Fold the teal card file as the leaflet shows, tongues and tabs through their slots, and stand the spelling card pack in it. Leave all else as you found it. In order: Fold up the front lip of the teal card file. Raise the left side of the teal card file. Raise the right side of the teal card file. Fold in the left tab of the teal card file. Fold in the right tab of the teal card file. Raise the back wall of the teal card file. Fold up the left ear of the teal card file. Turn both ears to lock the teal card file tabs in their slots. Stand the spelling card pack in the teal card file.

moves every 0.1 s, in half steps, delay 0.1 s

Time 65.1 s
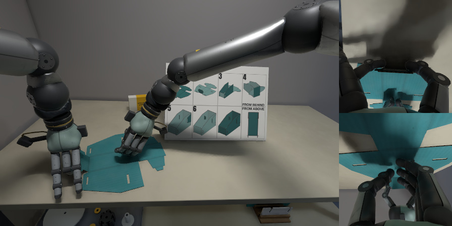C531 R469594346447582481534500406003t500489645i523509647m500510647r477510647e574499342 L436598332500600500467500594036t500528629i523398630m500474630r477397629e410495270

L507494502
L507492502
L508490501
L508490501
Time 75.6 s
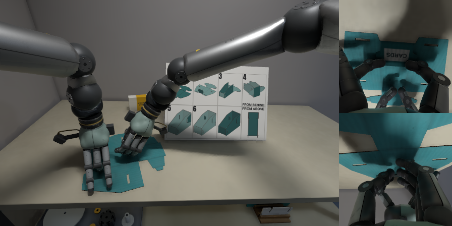C531 R469594346447582481534500406003t500489645i523509647m500510647r477510647e574499342 L452600337500600500467500594037t500528629i523398630m500473630r477397629e417498280

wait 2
L500500500
L499498498501498502500
L495492497
L492484496
L492482496
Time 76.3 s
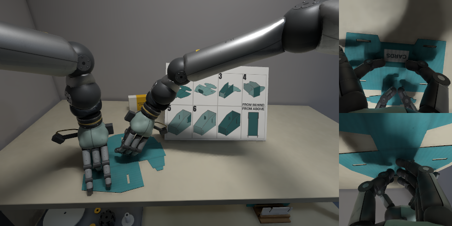C531 R469594346447582481534500406003t500489645i523509647m500510647r477510647e574499342 L451598337500600501466499594037t500528629i523398630m500473631r477397629e417497279

L488482495m500501500
L484484493
L484484493
L481486493
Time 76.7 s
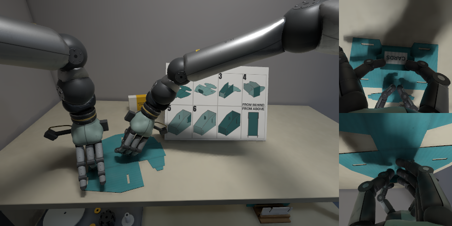C531 R469594346447582481534500406003t500489645i523509647m500510647r477510647e574499342 L448595336500600501466499594036t500528629i523398630m500474631r477397629e415495277

L478490492
L478494492
L481496493
L482498491500500500500
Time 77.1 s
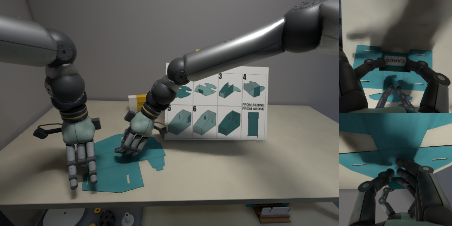C531 R469594346447582481534500406003t500489645i523509647m500510647r477510647e574499342 L443593334500600501466499594036t500528629i523398630m500474631r477397629e412494274

L484498493
Ri500507503 L486500493
L488502495
L491504495
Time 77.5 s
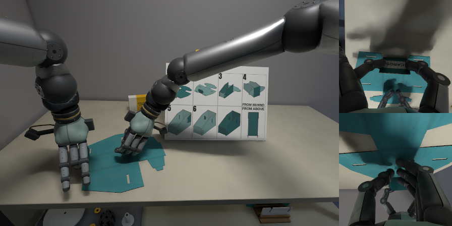C531 R469594346447582481534500406003t500489645i523509647m500510647r477510647e574499342 L439593333500600501466499594036t500528629i523398630m500474631r477397629e411494271

L495502497
hold
hold
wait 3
R504510499501502502500 L500494500
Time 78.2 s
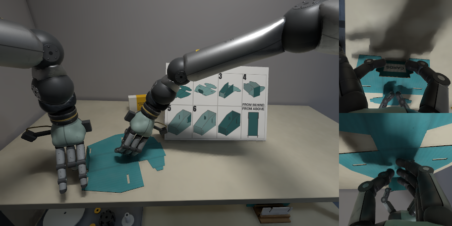C531 R469594346447582481534500406003t500489645i523509647m500510647r477510647e574499342 L438594333500600501466499594036t500528629i523398630m500474631r477397629e410494271

R504506499 L498488501
R506498498i500506503 L500480500500502500500e501484502
R507492496 L500476500
R513490500 L504472505e509472511
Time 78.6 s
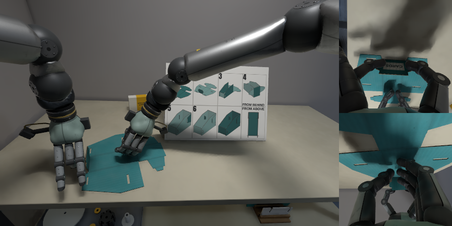C531 R470593346446582482533500406003t500489645i523513649m500510647r477510647e575499342 L438591333500600501467499594036t500528629i523398630m500474631r477397629e410492270

R517490504500500503500i500501500 L511476509
R524494506i500496498 L518482516
R526498507i500495498 L522492520
R525496508i500496498 L523496525
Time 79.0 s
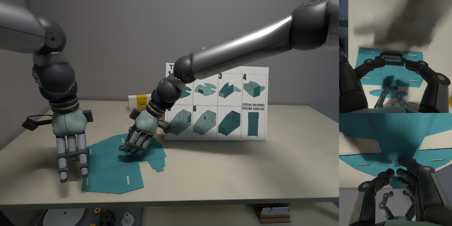C531 R474592347445582482533501406003t500489645i523512648m500510647r477510647e580498343 L441587337500600501467500595036t500528629i523398630m500474631r477397629e413488274

R525498508 L526496525
R525498505 L526496522
R525496505 L525496521
R525496505 L526494522
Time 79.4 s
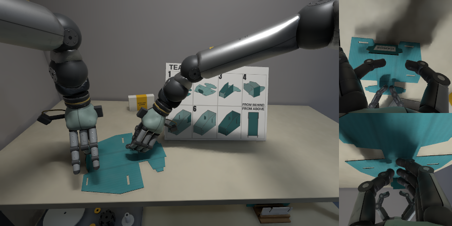C531 R479592349445582482533501406003t500489645i523510647m500510647r477510647e584497344 L446587342500600500467500594036t500528629i523398630m500474631r477397629e417488279

R524500506 L526494522
R518504506 L525498521500500500500
R511510501 L521498519
R507510499 L516500513
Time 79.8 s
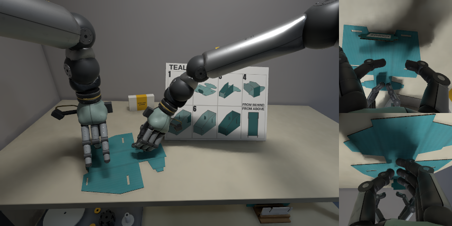C531 R482593350445582481533501406003t500489645i523510647m500510647r477510647e587497344 L450586347500600500467500595036t500528629i523398630m500474631r477397629e421489283

R504508499 L513500510
R502504499
hold
hold
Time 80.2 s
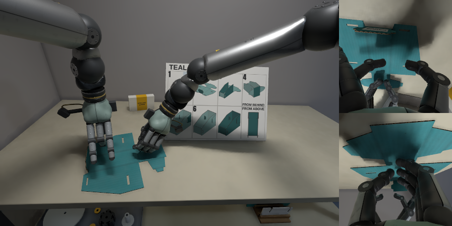C531 R483594350445582481533501406003t500489645i523509646m500510647r477510647e587498344 L452586348500600500467500594036t500528629i523398630m500474631r477397629e423489286

hold
R502508499i500500501
R502512499
R503514500
R501516502
hold
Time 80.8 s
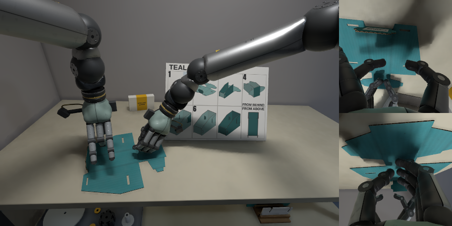C531 R483594350445582481533501406003t500489645i523509646m500510647r477510647e587498344 L452586348500600500467500594036t500528629i523398630m500474631r477397629e423489286

R503518500
Ri500501502
hold
Ri500502503
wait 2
Ri500503503 L502500506
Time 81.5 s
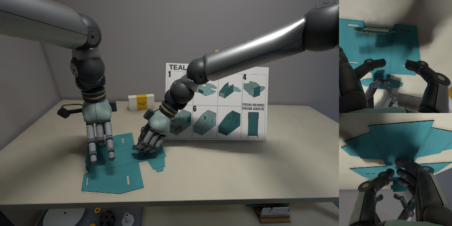C531 R483594350446582481533500406003t500489645i523508645m500510647r477510647e587498344 L452586348500600500467500594036t500528629i523398630m500474631r477397629e423489286

L503504510
Ri500503504 L504508515497500500500
L504510520
Ri500504504 L506512526499502498500
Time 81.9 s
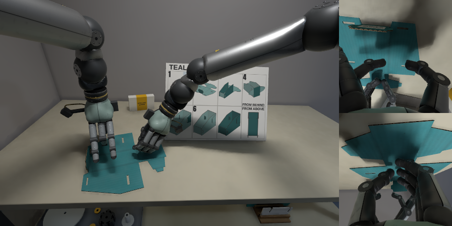C531 R483594350446582481533500406003t500489645i523508646m500510647r477510647e587498344 L453588352500600499467501595036t500528629i523398630m500474631r477397629e426490289

R501518502 L506514529499502498500
L506514529497500500500
L506512529497500500500
R502518499i500504503 L507510530
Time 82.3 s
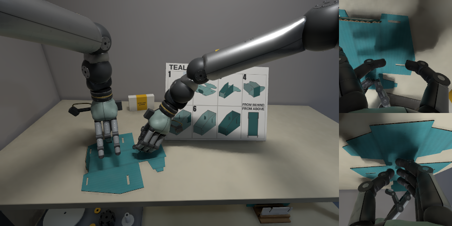C531 R483594350446582481533500406003t500489645i523509647m500510647r477510647e586498344 L454590357501600497468503595036t500528629i523398630m500474631r477397629e431492293

R502516499 L509510529499500498500
L508512528497500500500
L506514526
L505516522500500500500
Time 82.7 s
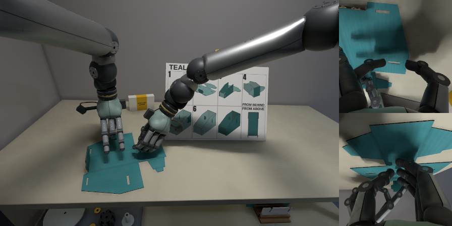C531 R483594350446582481533500406003t500489645i523509647m500510647r477510647e587498344 L456594364502600495468505595036t500528629i523398630m500474631r477397629e441495300

L504520517
Ri500505503 L502524512
L501524507
L501518504500500500500
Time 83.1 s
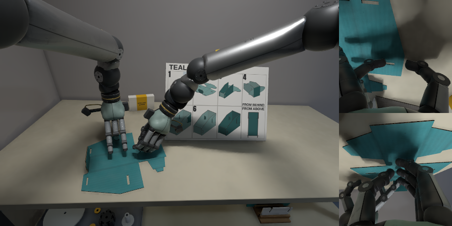C531 R483594350446582481533500406003t500489645i523509647m500510647r477510647e587498344 L457598367502600495468505595036t500528629i523398630m500474631r477397629e445498302

L501512502
L500506500
Ri500505502
hold
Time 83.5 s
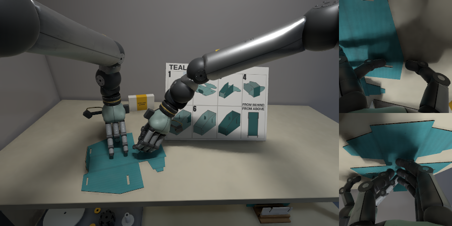C531 R483594350446582481533500406003t500489645i523509647m500510647r477510647e587498344 L457600368502600495468505595036t500528629i523398630m500474631r477397629e447500303

hold
L502498499
R502518499
hold
L500500500
Ri500504504 L499502498
L499504496
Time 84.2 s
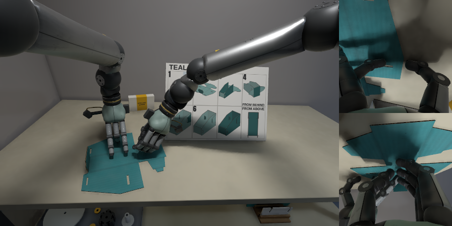C531 R483594350446582481533500406003t500489645i523510646m500510647r477510647e586498344 L457600368502600495468505595036t500528629i523398630m500474631r477397629e448500303

hold
L499502498
L499502498
Ri500505503 L500504497
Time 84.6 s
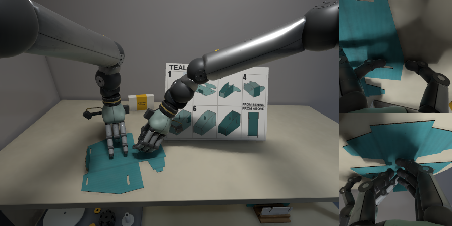C531 R483594350446582481533500406003t500489645i523509647m500510647r477510647e586498344 L457601367502600495468505595036t500528629i523398630m500474631r477397629e447501303

hold
L500502497
hold
L499502498
L499502498500502500500m500499500
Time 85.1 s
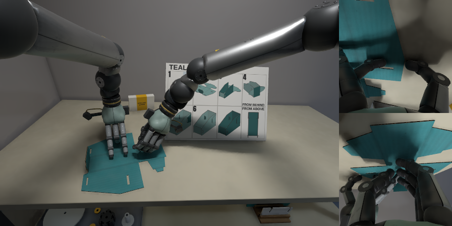C531 R483594350446582481533500406003t500489645i523509647m500510647r477510647e586498344 L457601367502600495468505595035t500528629i523398630m500474631r477397629e447501303

L500500500500500500500
hold
hold
L500500497
hold
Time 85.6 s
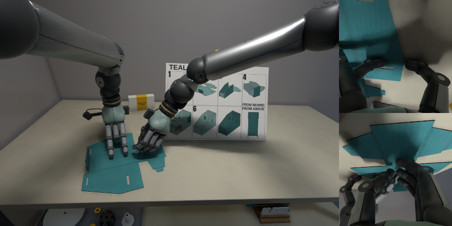C531 R483594350446582481533500406003t500489645i523509647m500510647r477510647e586498344 L457601367502600495468505595036t500528629i523398630m500474631r477397629e447501303

Lt500500499
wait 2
L499502498
Ri500505503 L499502498500502500500t500500501
hold
L500502500
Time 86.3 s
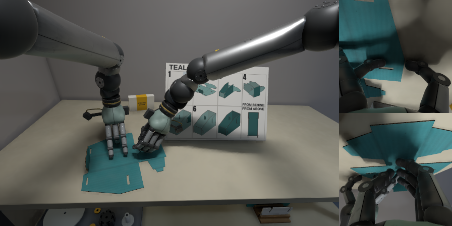C531 R483594350446582481533500406003t500489645i523509647m500510647r477510647e586498344 L456601367502600495469505595036t500527629i523398630m500474630r477397629e447501303

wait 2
Lt500501500m500501500
L500504497
L500502494
hold
L502502496
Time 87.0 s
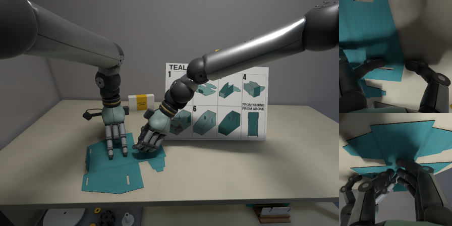C531 R483594350446582481533500406003t500489645i523509646m500510647r477510647e586498344 L457601367502600496469505595035t500528629i523398630m500475630r477397629e446501302

L502502496
Lt500500501m500499501
L499502496
L500502494
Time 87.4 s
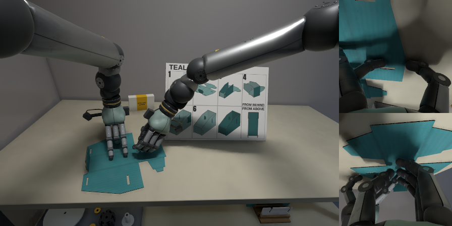C531 R483594350446582481533500406003t500489645i523509646m500510647r477510647e586498344 L457601367502600496469505595035t500528629i523398630m500475630r477397629e446501302

hold
Lm500498501
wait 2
L500502497
L500498497
Ri500505504 L500496497t500499500
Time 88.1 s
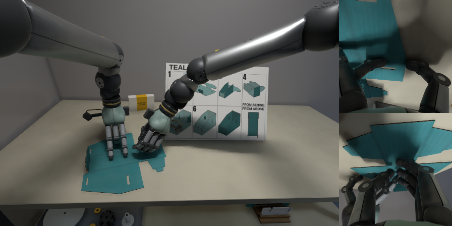C531 R483594350446582481533500406003t500489645i523509646m500510647r477510647e586498344 L457601366502600496469505595037t500529629i523398630m500474631r477397629e445500302

L500492497
L500488497m500500499
L500488494t500498499m500501499
R502518499 L500490494
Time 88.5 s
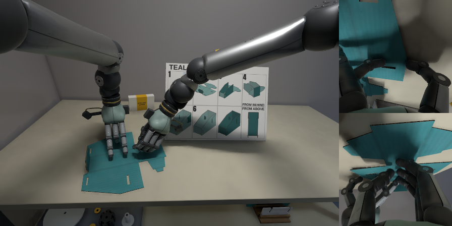C531 R483594350446582481533500406003t500489645i523509647m500510647r477510647e586498344 L457599366502600496469505595038t500529630i523398630m500474631r477397629e444499301

L502490496t500497499
Ri500505503 L502490496
L500488494t500496499
L500490494
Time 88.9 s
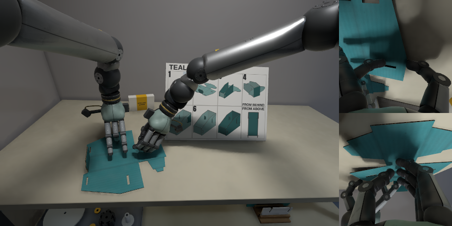C531 R483594351446582481533500406003t500489645i523510647m500510647r477510647e587498344 L457597366502600496469505595038t500529630i523398630m500474630r477397629e444498301

L500490494t500496498
L500490494
Ri500505502 L500488494t500495498
L500490494
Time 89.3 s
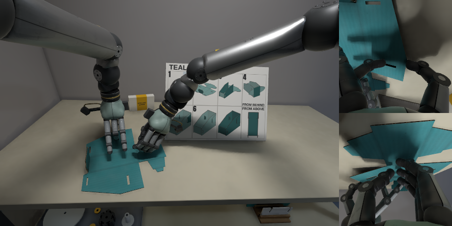C531 R483594351446582481533500406003t500489645i523510647m500510647r477510647e587498344 L457595365502600496469505595037t500529629i523398630m500474630r477397629e442496301

L502492496
L502494496
R503516497i500504503
L502500496
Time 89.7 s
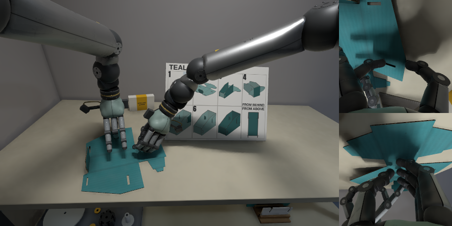C531 R482594350446582481533500406003t500489645i523510646m500510647r477510647e587498344 L457593365502600496469505595036t500527629i523398630m500474630r477397629e442495300

R503518497
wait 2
L500498494
L502494493
L502492493
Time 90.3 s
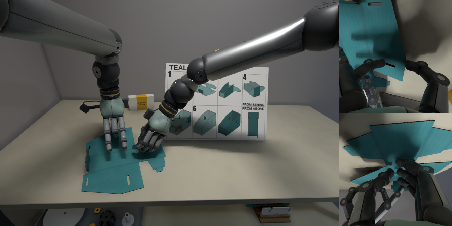C531 R483594350446582481533500406003t500489645i523509646m500510647r477510647e587498344 L457593365502600496469505595036t500527629i523398630m500474630r477397629e442495300

Ri500505504 L502490490
L504488489
L504488489
L502488490
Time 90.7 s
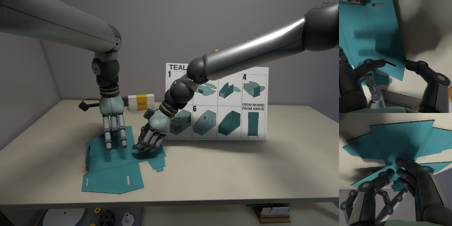C531 R483594350446582481533500406003t500489645i523509647m500510647r477510647e587498344 L458590363502600496469505595036t500528629i523398630m500474630r477397629e440493299

L502488490
L504490489
L504490489
L504490489t500498499
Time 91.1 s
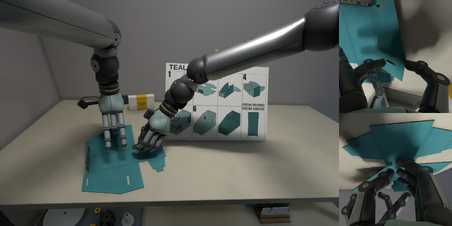C531 R483594350446582481533500406003t500489645i523509647m500510647r477510647e587498344 L458587362502600496469505595035t500527629i523398630m500474630r477397629e438491298

L504490489
L502492490
L502494493
Lt500499500
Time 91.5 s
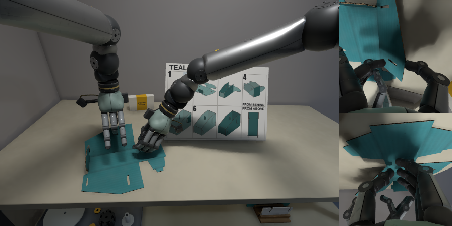C531 R483594350446582481533500406003t500489645i523509647m500510647r477510647e587498344 L459585360502600496469505595035t500527628i523398630m500474630r477397629e437490297

Ri500506503
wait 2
Lt500500501
L500498497
L502496493
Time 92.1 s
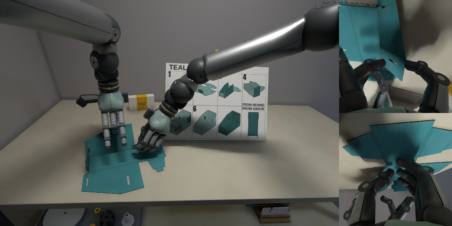C531 R483594350445582481533500406003t500489645i523509646m500510647r477510647e587498344 L459585360502600495469505595036t500527629i523398630m500474630r477397629e437490297

L502494490
L503492487
L504492486
L504492486
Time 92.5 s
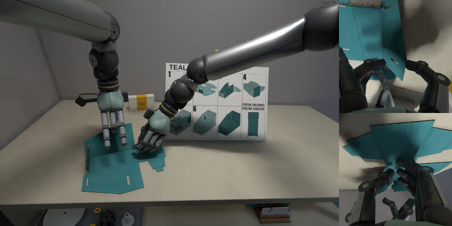C531 R483594350445582481533500406003t500489645i523509646m500510647r477510647e587498344 L459583358502600496469505595036t500528629i523398630m500474630r477397629e435489296

L504492486
L504494486t500499499
L504494486
L504494486
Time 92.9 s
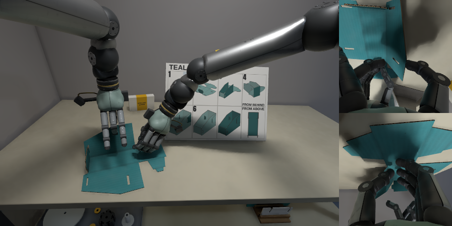C531 R483594350445582481533501406003t500489645i523509646m500510647r477510647e587498344 L460582356502600496469505595036t500528629i523398630m500474630r477397629e433488294

L504492486
L503494487t500499500
L502496490
L503496495
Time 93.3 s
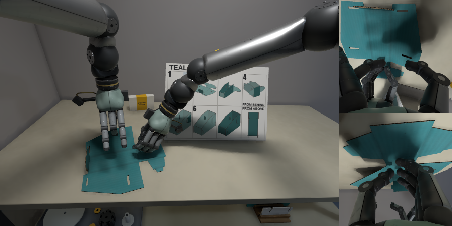C531 R483594350446582481533501406003t500489645i523509646m500510647r477510647e587498344 L461580353502600496469505595036t500527628i523398630m500474630r477397629e431487293

Ri500506504
Lt500500501
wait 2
L496502501
L491504502497500500500e511494507
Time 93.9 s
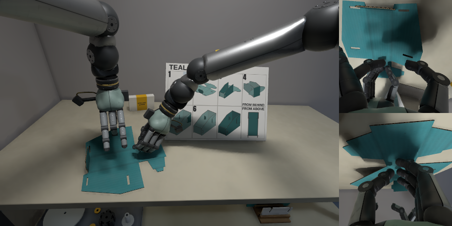C531 R483594350446582481533500406003t500489645i523509647m500510647r477510647e587498344 L461580353502600495469505595036t500527629i523398630m500474630r477397629e431487292

L485508504494500500500
L482508510493500498500e519494513
L476512512493498498500e524494516
L474514516493498498500e530496520
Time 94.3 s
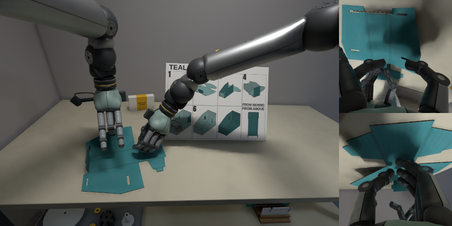C531 R483594350446582481533500406003t500489645i523509647m500510647r477510647e587498344 L458581354503600492469509595036t500527629i523398630m500474630r477397629e433486294

L473516515493500498500
Ri500507503 L473514512493500498500
L473516512493500498500
L475516513493500498500
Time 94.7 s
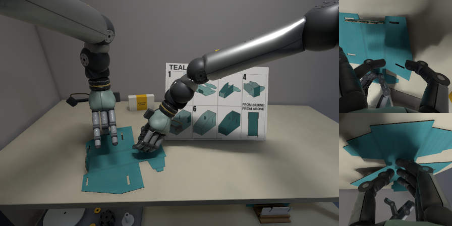C531 R483594350446582481533501406003t500489645i523509647m500510647r477510647e587498344 L452585357505599486469515594036t500527629i523398630m500474630r477397629e441488299

L482520507496500498500
L486526502
L487528500
L490530501
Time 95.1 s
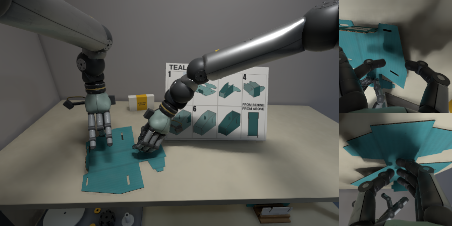C531 R482594351445582481533501406003t500489645i523510646m500510647r477510647e587498344 L448590359506598483469518593036t500527629i523398630m500474630r477397629e444493301

L494528500
Ri500506504 L499524498
L502520499
L502514499
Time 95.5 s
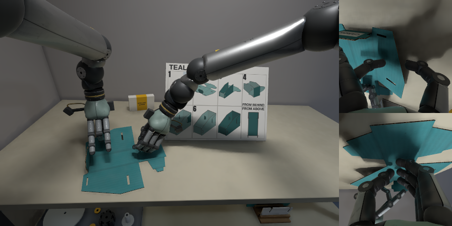C531 R482594350445582481533501406003t500489645i523510646m500510647r477510647e587498344 L447596359506598483469518593036t500527629i523398630m500474630r477397629e446496302

hold
hold
hold
hold
hold
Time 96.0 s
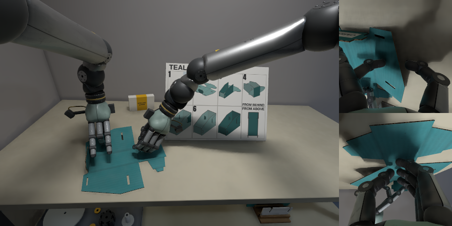C531 R483594350445582481533501406003t500489645i523509646m500510647r477510647e587498344 L447597359506598483469518593036t500527629i523398630m500474630r477397629e446497302

Ri500507504 L500502497
hold
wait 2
L502500493
L503500487
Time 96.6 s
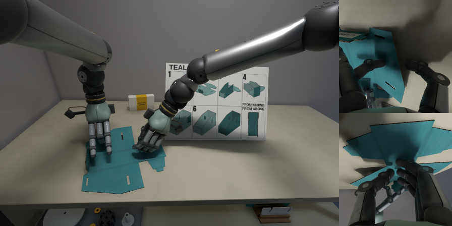C531 R483594350445582481533501406003t500489645i523509647m500510647r477510647e587498344 L447597359506598483469518593036t500527629i523398630m500474630r477397629e446497302

L504500483
L507498484
L506494482
L504488483
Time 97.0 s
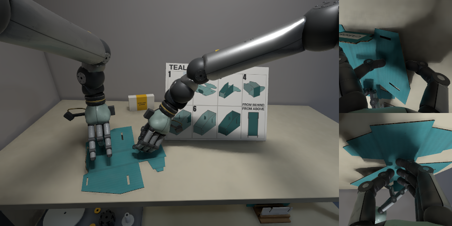C531 R483594350446582481533501406003t500489645i523509647m500510647r477510647e587498344 L448597356506598483469518593036t500527629i523398630m500474630r477397629e440495299

L503484485
L504484486
L504484486
L506484485t500500499
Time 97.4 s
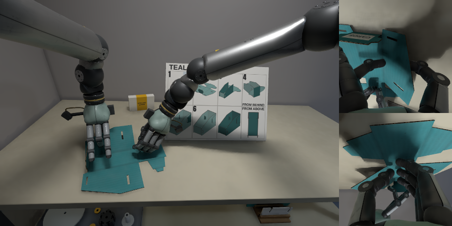C531 R483594350445582481533501406003t500489645i523509647m500510647r477510647e587498344 L448594353506598483469518593036t500527629i523398630m500474630r477397629e436492297

L504484483
L504486483
L506488485
L506490485
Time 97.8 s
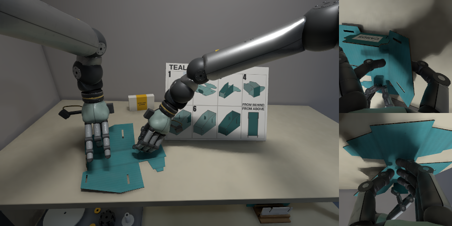C531 R483594350446582481533501406003t500489645i523509647m500510647r477510647e587498344 L450591349506598483469517593036t500528629i523398630m500474630r477397629e433490294

L505494488
L505496491
L504496492
L502496493
